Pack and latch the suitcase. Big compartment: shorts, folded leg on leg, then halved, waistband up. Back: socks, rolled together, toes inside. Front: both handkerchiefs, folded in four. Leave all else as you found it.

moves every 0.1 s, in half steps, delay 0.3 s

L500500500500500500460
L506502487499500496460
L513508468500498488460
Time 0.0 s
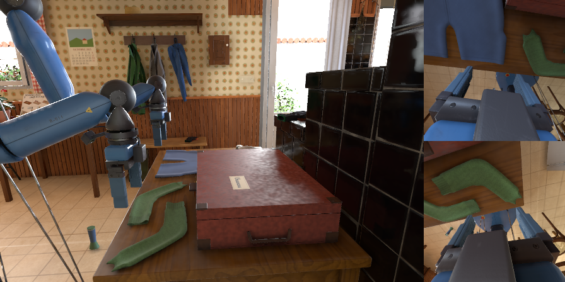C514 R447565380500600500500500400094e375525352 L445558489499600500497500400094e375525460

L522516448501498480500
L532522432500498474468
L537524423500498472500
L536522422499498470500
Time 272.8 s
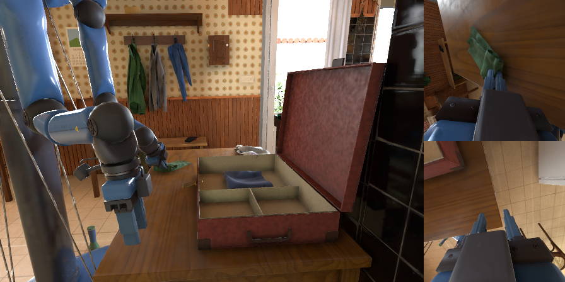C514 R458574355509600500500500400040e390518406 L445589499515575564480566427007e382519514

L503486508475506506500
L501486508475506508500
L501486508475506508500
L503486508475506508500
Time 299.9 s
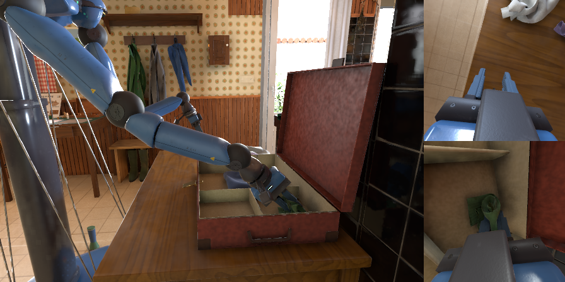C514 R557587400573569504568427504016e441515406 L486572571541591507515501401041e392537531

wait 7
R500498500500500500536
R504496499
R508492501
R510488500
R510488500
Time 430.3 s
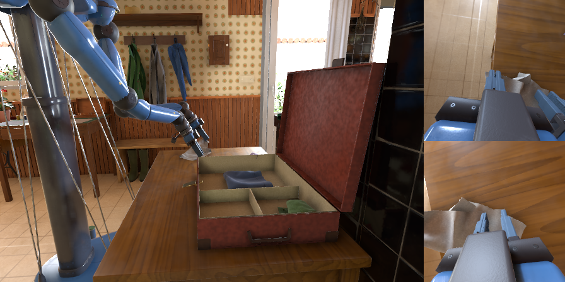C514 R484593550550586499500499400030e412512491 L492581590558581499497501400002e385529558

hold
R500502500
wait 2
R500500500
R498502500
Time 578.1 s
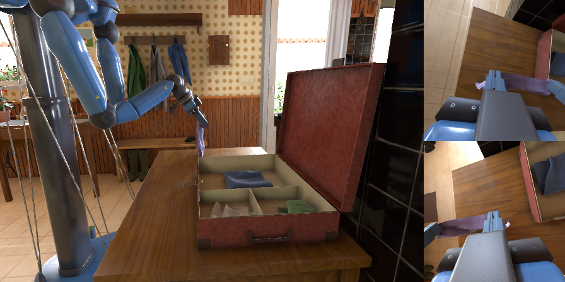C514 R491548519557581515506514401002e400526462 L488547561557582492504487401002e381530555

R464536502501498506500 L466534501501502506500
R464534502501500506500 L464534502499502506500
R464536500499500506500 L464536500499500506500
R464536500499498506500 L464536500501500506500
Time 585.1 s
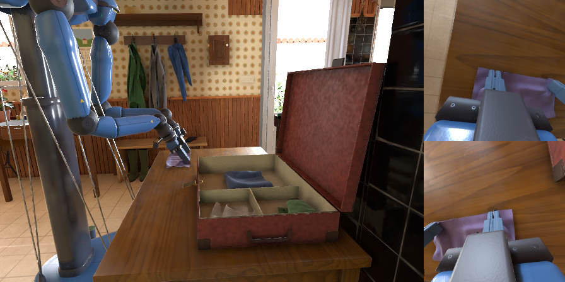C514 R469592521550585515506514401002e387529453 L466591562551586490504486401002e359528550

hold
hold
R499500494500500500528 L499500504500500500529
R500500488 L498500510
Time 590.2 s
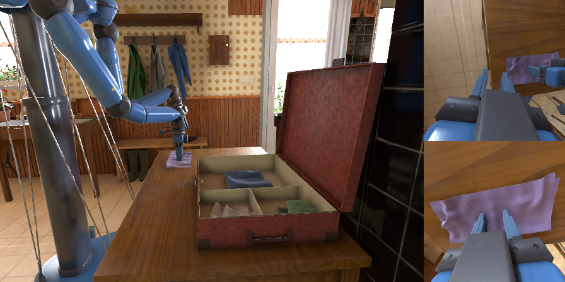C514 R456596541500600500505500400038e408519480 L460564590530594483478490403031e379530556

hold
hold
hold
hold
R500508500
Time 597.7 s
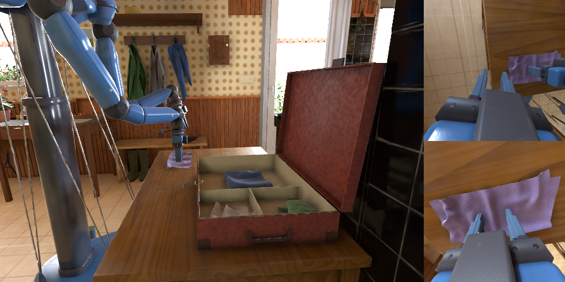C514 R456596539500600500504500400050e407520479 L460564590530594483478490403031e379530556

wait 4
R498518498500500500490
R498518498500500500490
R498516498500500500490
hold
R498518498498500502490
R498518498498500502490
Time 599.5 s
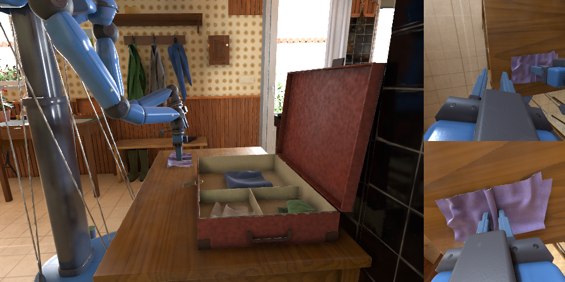C514 R456596539501600500505500400022e407520479 L460564590530594483478490403031e379530556

R497518494498500500494
R497520494498500500495
R497520494500500502495
hold
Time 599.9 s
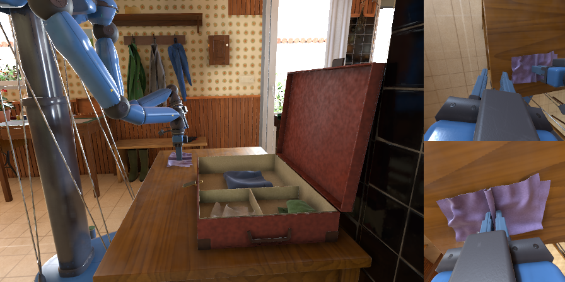C514 R456596539500600500505500400011e407520479 L460564590530594483478490403031e379530556

R497520494498500500500
hold
hold
hold
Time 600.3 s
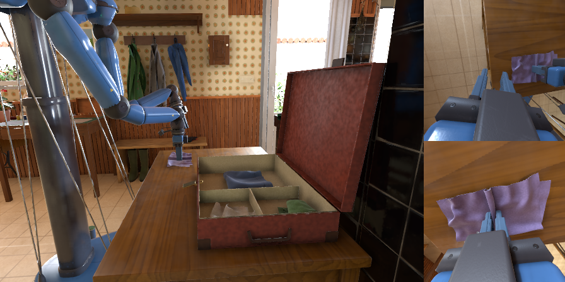C514 R456596539500600501505501400010e408520479 L460564590530594483478490403031e379530556

hold
R497516492
R497510492
R497508494
R497506494 L502500500
hold
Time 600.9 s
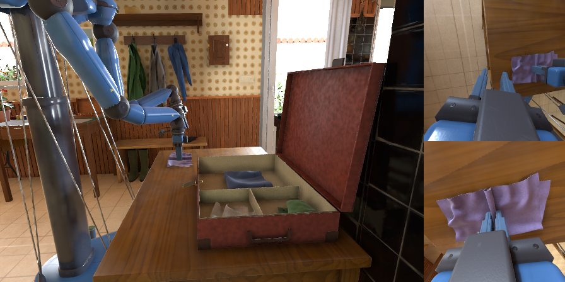C514 R456596539500600500505500400010e407520479 L460564590530594483478490403031e379530556

R497504496
hold
hold
hold
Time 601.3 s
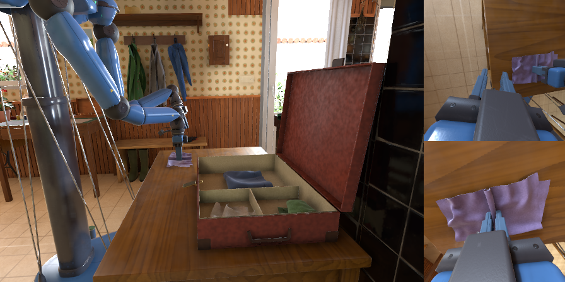C514 R456596539500600500505500400010e407520479 L461564590530594483478490403031e379530556

hold
R497504496504500501500
R497504496510500500500
R500502498514500502500
R500504498516500502500
R500504498512500500500
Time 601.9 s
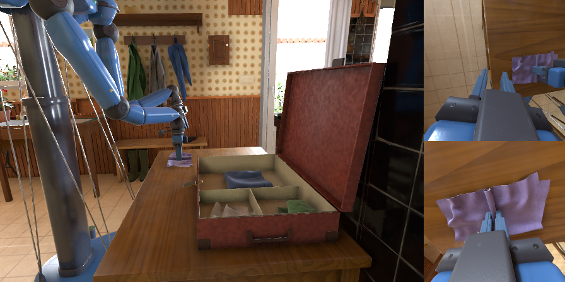C514 R456596539500600501505501400010e407520478 L461564590530594483478490403031e379530556

hold
R498506498502500500500
hold
hold
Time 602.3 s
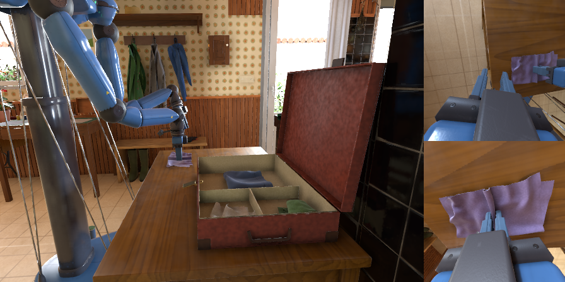C514 R456595539500599512505512401010e405522474 L461564590530594483478490403031e379530556

R500506498500500502520
R500504498
hold
hold
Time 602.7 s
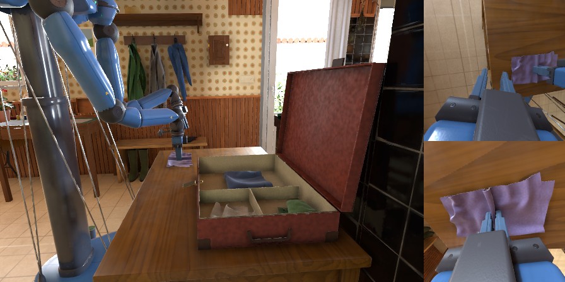C514 R456595539500599512505512401010e404523473 L461564590530594483478490403031e379530556

R497504496
hold
hold
hold
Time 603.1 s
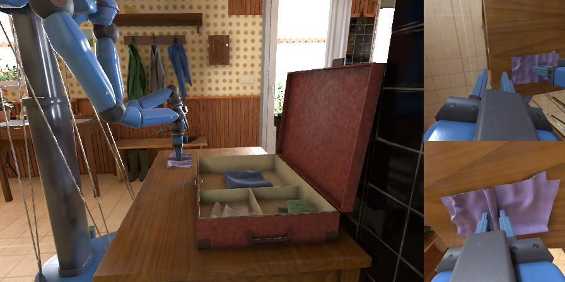C514 R456595539499599513505513401030e405523473 L461564590530594483478490403031e379530556

R498510498496500501500
R498514498490500500500
R497516496486500500500
R497516496484500500500
R497516496486500500500
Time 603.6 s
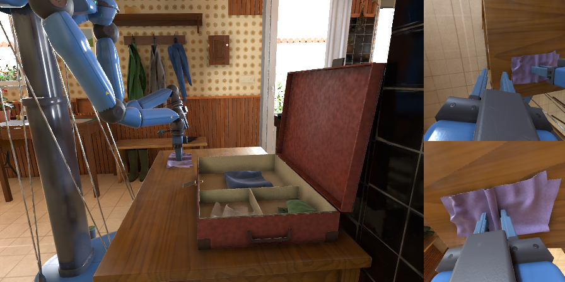C514 R456595539499599512505512401030e405522474 L461564590530594483478490403031e379530556

hold
R497514496
R497516496
hold
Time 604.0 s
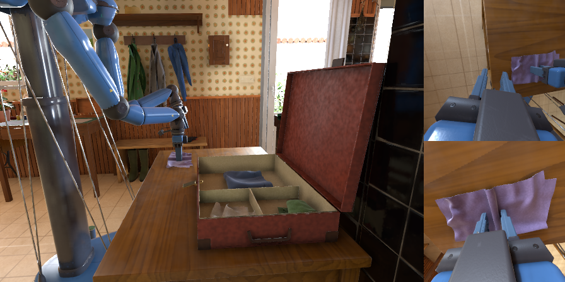C514 R456596539500600500505500400030e407520479 L461564590530594483478490403031e379530556

hold
hold
hold
hold
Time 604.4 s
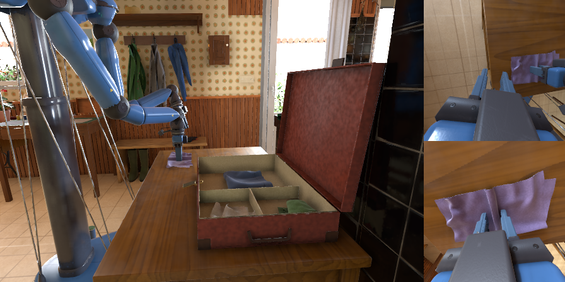C514 R456596539500600500505500400030e407520479 L460564590530594483478490403031e379530556

hold
R497516496500500502490
R497516496500500502490
R497516496500500500490
hold
R497516496500500502490
R497516496500500502490
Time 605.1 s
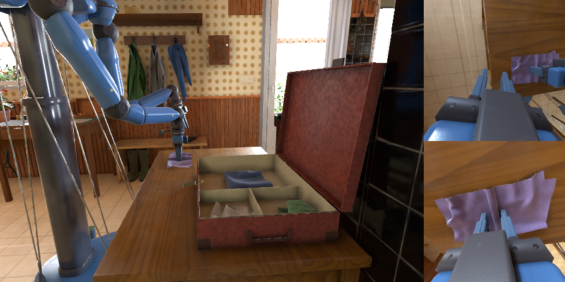C514 R456596539500600500505500400030e407520479 L460564590530594483478490403031e379530556

R497516496500500500490
R497516496500500500493
R498516498500500502494
hold
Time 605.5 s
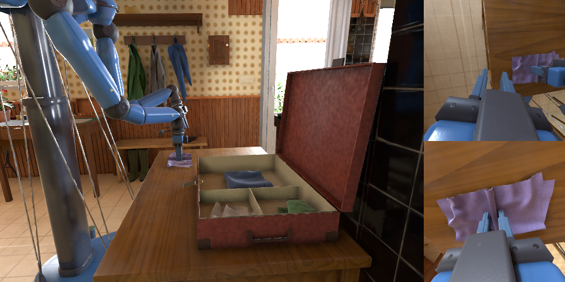C514 R456596539500600501505501400015e407520479 L460564590530594483478490403031e379530556

hold
hold
hold
hold
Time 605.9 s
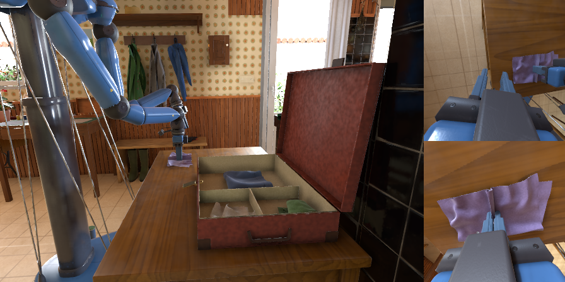C514 R456596539500600501505501400006e407520479 L460564590530594483478490403031e379530556

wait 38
R498508498
R498502498
R498492498
R498482498500500500495
R498476500
R498476500
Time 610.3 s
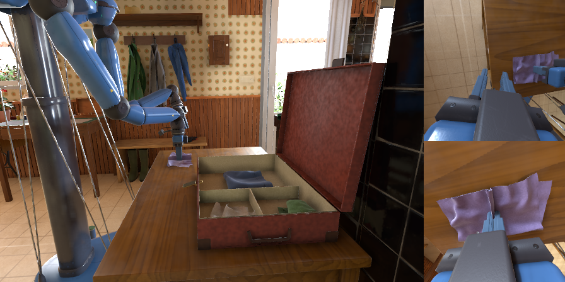C514 R456596539500600500505500400004e407520479 L461564590530594483478490403031e379530556

R500478500
R500478500
R500476500
R500478500
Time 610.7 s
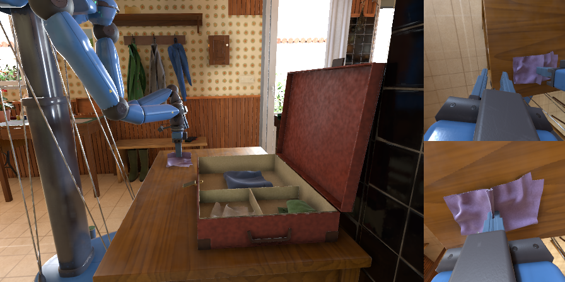C514 R456591539500600501505501400003e406521478 L461564590530594483478490403031e379530556

R498484498
R500488500
R500494500
hold
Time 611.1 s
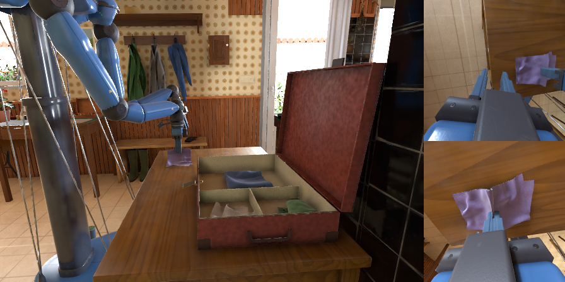C514 R456586539500600501505501400003e406521477 L461564590530594483478490403031e379530556

hold
hold
R500490500500500498500
R500480498499500496500
R500472498499500494500
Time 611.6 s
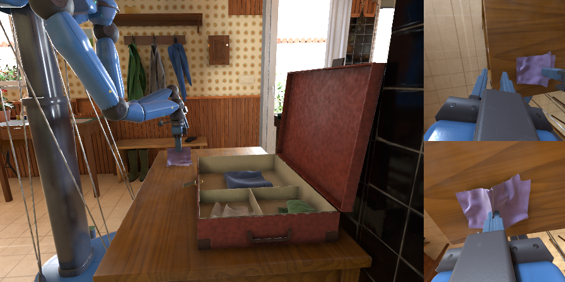C514 R456585539500600500505500400003e406521477 L461564590530594483478490403031e379530556

R502468500499500494500
R502464502501500494500
R502464500501500494500
R502466498499500494500
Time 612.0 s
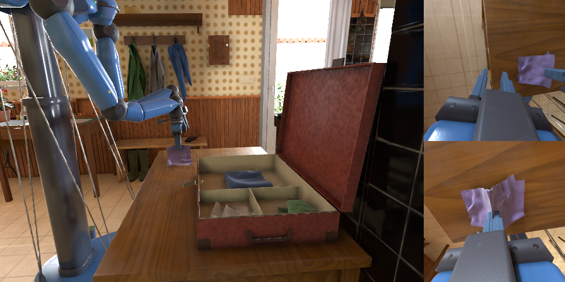C514 R456581538502600500505500400003e405521476 L461564590530594483478490403031e379530556

R504466497499500494500
R509470493499500492500
R514472486499500492500
R519474481501500492500
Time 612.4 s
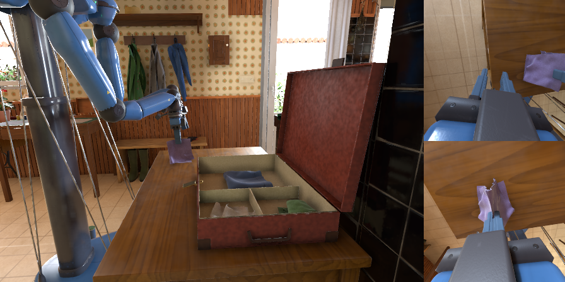C514 R457573538507600501505500400003e404522476 L461564590530594483478490403031e379530556

R519474481501500492500
R520474483499500492500
R518474483499500494500
R514480488501500494500
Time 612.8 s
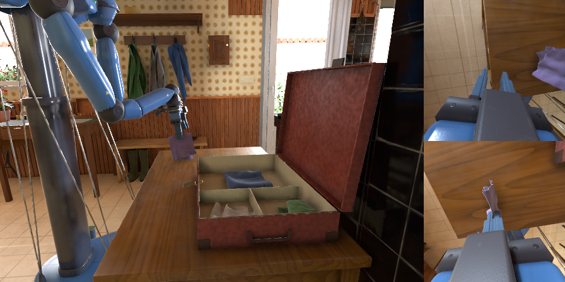C514 R459566536513599501505500400003e403523474 L461564590530594483478490403031e379530556

R509486491
R505492495
hold
R500500500
